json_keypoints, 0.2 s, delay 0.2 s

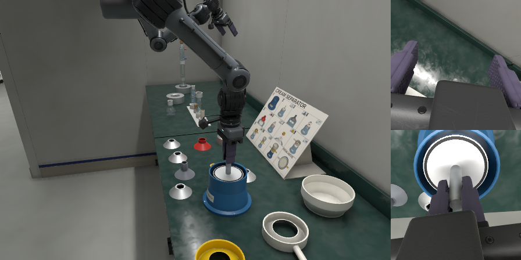R 292 -529 177, 0 0 -100, 10 -99 0, 18. L 573 335 501, 61 25 -75, 40 -92 2, 94. Base. Camera 18 -1290 642, 19 89 -41, 98 -21 -2
{"right": {"points": [291.6, -528.6, 297.4, 289.7, -509.9, 177.4, 293.5, -547.2, 177.4]}, "left": {"points": [500.3, 304.6, 591.7, 596.0, 282.3, 502.3, 550.8, 386.9, 500.4]}, "base": [0.0, 0.0, 0.000]}

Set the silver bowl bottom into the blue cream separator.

{"right": {"points": [291.8, -529.5, 296.0, 290.9, -519.5, 176.0, 292.9, -539.6, 176.0]}, "left": {"points": [500.5, 304.4, 591.5, 596.2, 282.0, 502.2, 551.0, 386.6, 500.2]}, "base": [0.0, -0.1, 0.000]}
